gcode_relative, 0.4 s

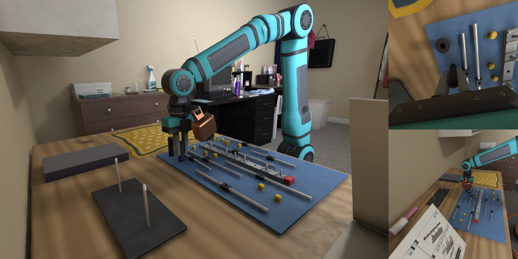R 633 -240 47, 0 0 -100, -97 24 0, 18. Base. Camera 1112 200 303, -75 -60 -27, -62 79 -3

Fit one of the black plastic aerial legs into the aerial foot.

G91 G1 X1.3 Y-0.7 Z35.3 A0.0 B0.0 C0.0 S0.0
